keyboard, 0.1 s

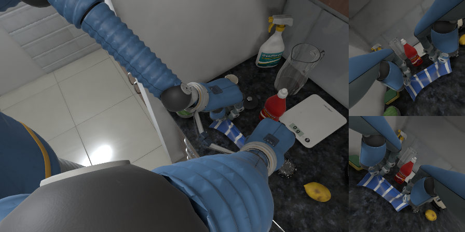R 219 741 267, 11 99 8, 69 -13 71, 0, tips 27 61 199, 42 81 200, 11 81 200, -19 69 90. L 120 739 399, 11 99 8, -84 14 -52, 0, tips 29 -70 195, 42 -91 199, 10 -86 198, -19 -69 90. Camera 865, -9 87 48, 99 10 0

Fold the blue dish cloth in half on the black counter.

-
